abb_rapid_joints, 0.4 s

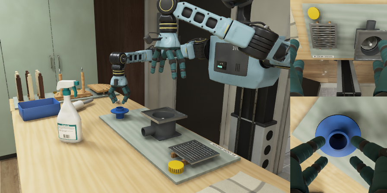R joints 73 56 -73 82 -99 91 69, 531 -352 109, 0 0 -100, -71 71 0, 37, tips 19 -27 131, 19 26 132, -19 26 131, -19 -26 131. L joints 100 16 -72 63 -90 113 -41, 544 93 324, 0 0 -100, 0 -100 0, 112, tips 19 66 131, 19 -66 131, -19 -66 131, -19 66 131. Torso joints 782. Base. Camera 1025 765 458, -49 -83 -26, -86 50 0
T_ROB_R: MoveAbsJ [73.5,56.5,-73.4,82.0,-99.3,91.4,68.9], vmax, fine, tool0;
T_ROB_R: g_MoveTo 36.6;
T_ROB_R: Set_thumb [18.6,-27.0,131.1];
T_ROB_R: Set_index [18.6,25.9,131.5];
T_ROB_R: Set_middle [-18.6,26.1,131.0];
T_ROB_R: Set_ring [-18.6,-26.1,131.0];
T_ROB_L: MoveAbsJ [100.4,16.2,-72.2,63.5,-90.1,112.9,-41.1], vmax, fine, tool0;
T_ROB_L: g_MoveTo 111.7;
T_ROB_L: Set_thumb [18.6,66.1,131.0];
T_ROB_L: Set_index [18.6,-66.1,131.0];
T_ROB_L: Set_middle [-18.6,-66.1,131.0];
T_ROB_L: Set_ring [-18.6,66.2,131.0];
Set_torso [782.4];
Set_base [0.0,0.0,0.0];

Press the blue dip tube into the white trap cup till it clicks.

T_ROB_R: MoveAbsJ [69.7,55.3,-74.7,79.8,-100.9,86.5,68.1], vmax, fine, tool0;
T_ROB_R: g_MoveTo 46.1;
T_ROB_R: Set_thumb [18.6,-31.1,130.9];
T_ROB_R: Set_index [18.6,31.2,131.3];
T_ROB_R: Set_middle [-18.6,30.6,130.8];
T_ROB_R: Set_ring [-18.6,-30.6,130.8];
Set_base [0.1,-0.1,0.0];
